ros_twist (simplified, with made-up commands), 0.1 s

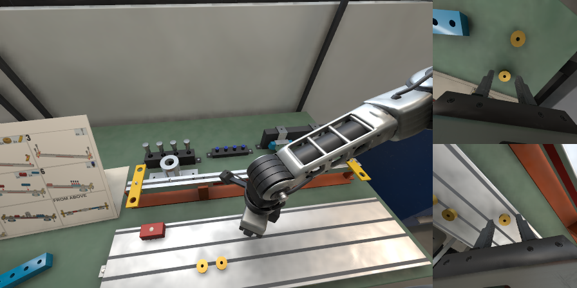R 266 -118 55, 0 0 -100, 87 -50 0, 46. L 262 579 27, 0 0 -100, -26 97 0, 46. Base. Head -7 46. Camera 120 -10 505, 69 -8 -72, -12 -99 0

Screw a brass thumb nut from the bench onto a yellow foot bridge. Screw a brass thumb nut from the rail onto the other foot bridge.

right_twist: {linear: {x: -0.004, y: 0.002, z: -0.032}, angular: {x: 0.00, y: 0.00, z: 0.00}}
right_gripper: {position: 0.046}
left_twist: {linear: {x: -0.001, y: -0.004, z: -0.031}, angular: {x: 0.00, y: 0.00, z: 0.00}}
left_gripper: {position: 0.046}
cmd_vel: {linear: {x: 0.000, y: 0.000}, angular: {z: 0.00}}
head: {pan: 0.00, tilt: 0.00}
